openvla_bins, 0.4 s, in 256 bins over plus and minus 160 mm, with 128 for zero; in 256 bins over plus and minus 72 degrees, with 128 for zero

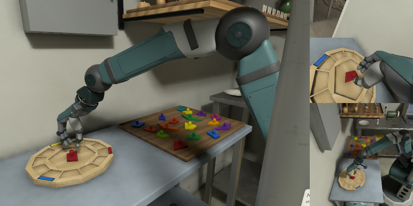R -258 124 633, 1 96 27, -91 -11 40, 24, tips 15 27 124, 24 66 125, 6 67 125. Base. Camera 367, 1 -96 -28

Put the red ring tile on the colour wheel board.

124 149 132 128 127 128 65 128 128 128 128 128 128 128 128 128 128 128 128
